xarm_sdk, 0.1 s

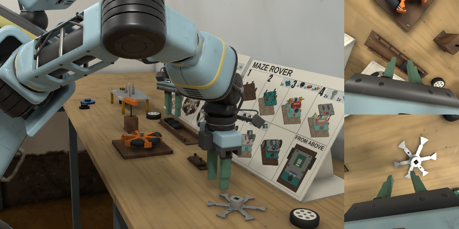R 488 -355 52, 0 0 -100, 0 -100 0, 46. L 570 136 78, 0 0 -100, -44 90 0, 31. Base. Camera 75 -1125 430, 35 90 -26, 93 -36 2
right.set_servo_cartesian([487.6, -354.8, 51.9, 180.0, -0.2, 0.1])
right.set_gripper_position(359)
left.set_servo_cartesian([570.4, 136.1, 78.4, -179.8, -0.1, -153.7])
left.set_gripper_position(236)
base.move(0.0, 0.0, 0.0)

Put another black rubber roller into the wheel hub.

right.set_servo_cartesian([487.0, -355.1, 49.8, 180.0, 0.0, 0.1])
left.set_servo_cartesian([590.3, 160.3, 71.4, -179.8, -0.1, -169.2])
base.move(-0.2, 0.2, 0.0)
